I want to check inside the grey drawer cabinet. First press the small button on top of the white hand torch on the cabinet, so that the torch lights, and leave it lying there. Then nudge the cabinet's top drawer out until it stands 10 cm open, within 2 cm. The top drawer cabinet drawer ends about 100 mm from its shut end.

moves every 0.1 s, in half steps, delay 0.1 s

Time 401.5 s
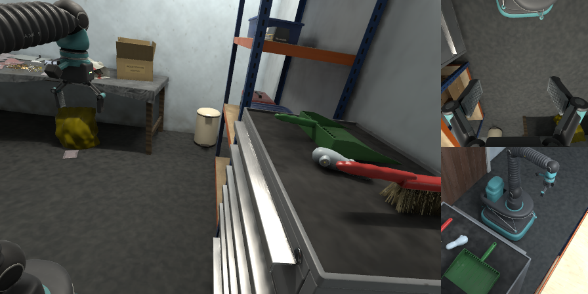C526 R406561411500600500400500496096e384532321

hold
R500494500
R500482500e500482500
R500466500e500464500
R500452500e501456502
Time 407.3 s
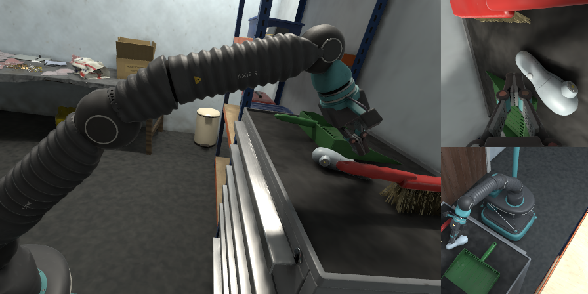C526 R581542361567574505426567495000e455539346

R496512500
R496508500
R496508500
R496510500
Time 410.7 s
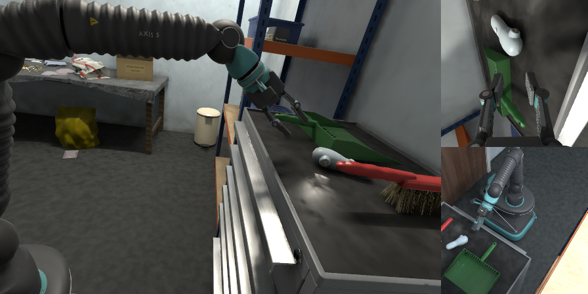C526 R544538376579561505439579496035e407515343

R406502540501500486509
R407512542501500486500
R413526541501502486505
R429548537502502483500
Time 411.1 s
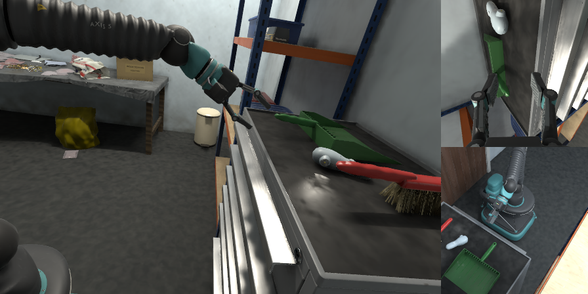C526 R523539385586552505449586496051e388513336

R448572533501502481500
R471590527501500481500
R491594521502500483500
R514586517502500487500
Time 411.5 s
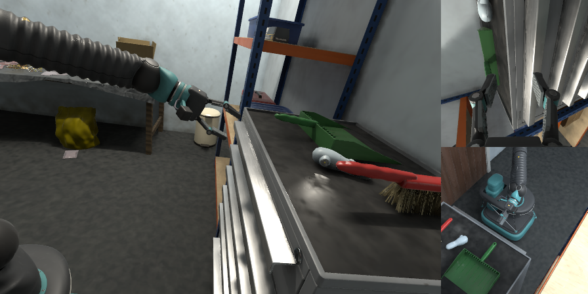C526 R511553392592539504461592498055e382514332

R531568515501500490500
R543544508501500493500
R548520504
R542506502
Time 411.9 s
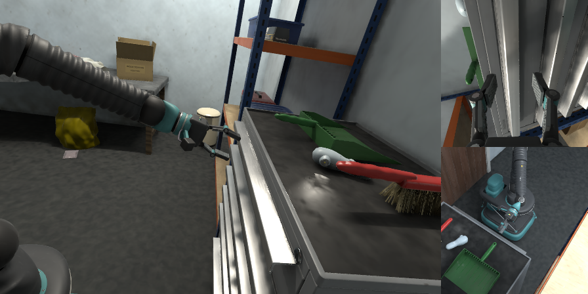C526 R517568395595531504469595498055e390513338

R530502502
R515498499
hold
R500500500
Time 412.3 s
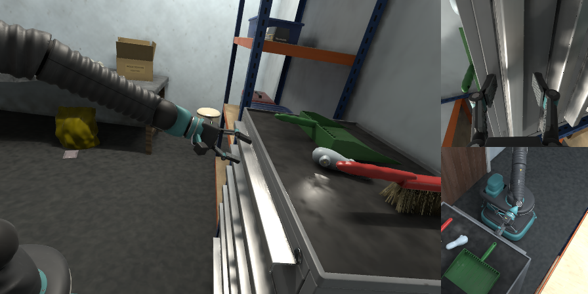C526 R524568395595531504469595498055e395514341

hold
R500500500500500500460
R500498500500500500460
R500500500500500500460
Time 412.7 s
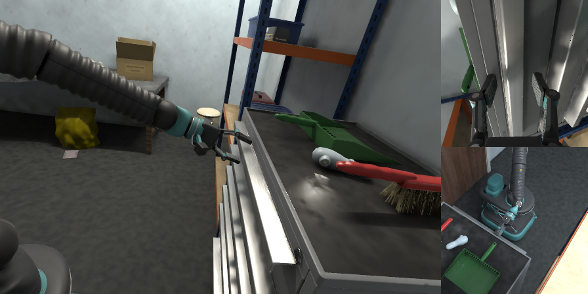C526 R524569395595531504469595498055e395514341

R500500500500500500460
R500500500500500500462
hold
R497500499
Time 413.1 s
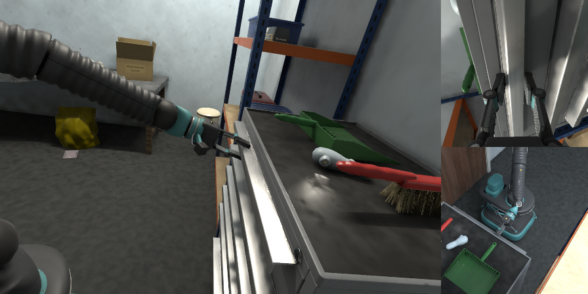C526 R524568395595531504469595499028e395514341

R491500500
R479500500
R465500499
R451500497
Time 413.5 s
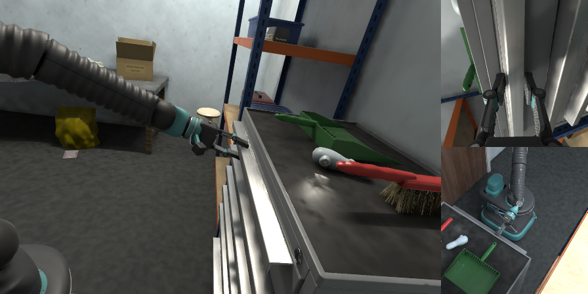C526 R522568395595530504470595499028e394514341

R443502497
R442502498
R444502499
R444502499
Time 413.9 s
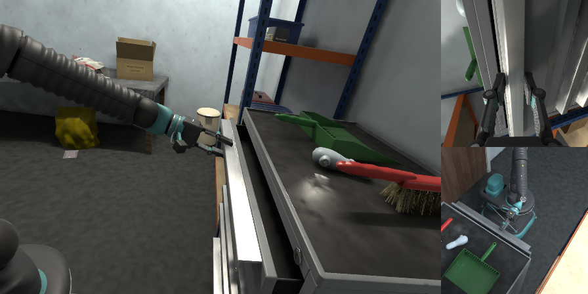C526 R510568394595530504470595499028e387513336

R452502499
R459502500
R472502499
R481502499
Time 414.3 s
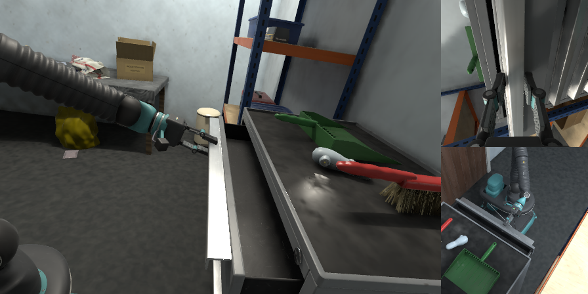C526 R500568394595530504470595499028e381514330

R491502500
hold
hold
R500502500501500502528
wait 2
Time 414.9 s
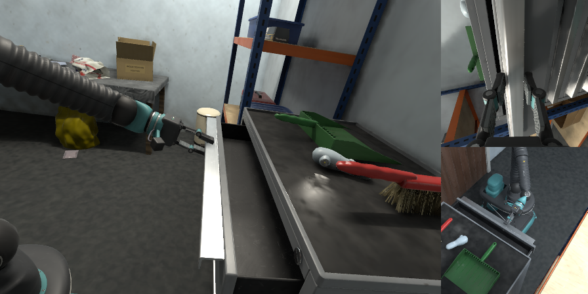C526 R498568394595530504470595499028e380514328

hold
hold
hold
R498498501500500500506
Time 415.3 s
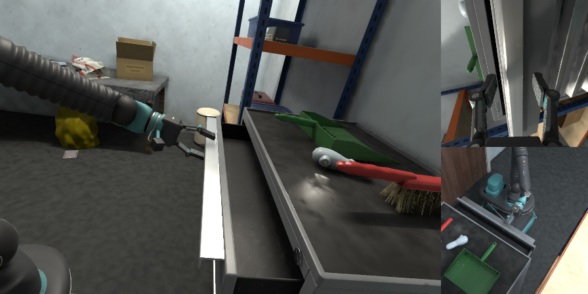C526 R498569394595531504470595499056e380514328

R488500500
R477500499500500500516
R461500499
R449498498500500500521
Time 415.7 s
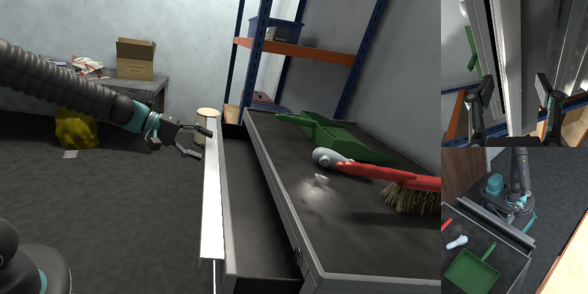C526 R496569394595531504469595499070e379514327

R443498497
R446500498500500500511
R461500499
R475500500
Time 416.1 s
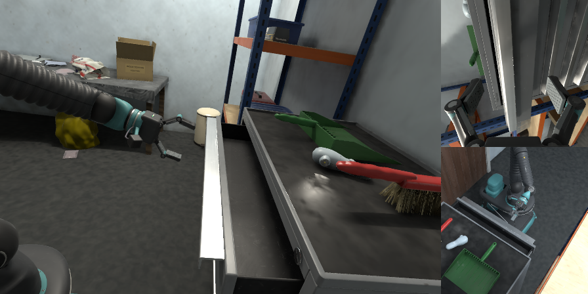C526 R484568393595530504470595499095e375515319

R488500500
hold
hold
hold
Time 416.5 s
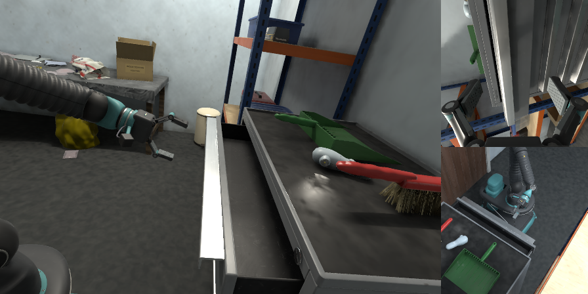C526 R481568393595530504470595499096e374516317

hold
hold
hold
hold
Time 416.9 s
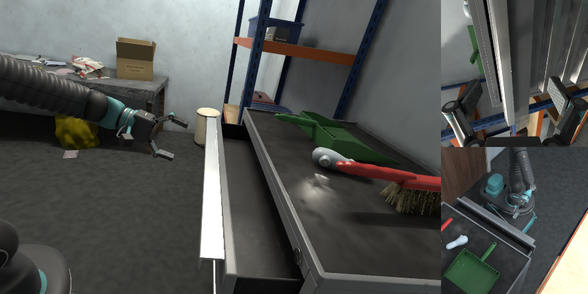C526 R481568393595530504470595499096e374516317

hold
hold
hold
hold
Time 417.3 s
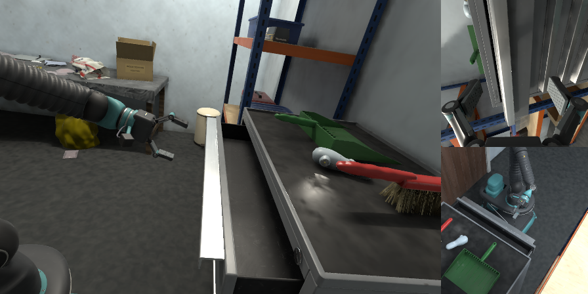C526 R481568393595530504470595499096e374516317

done
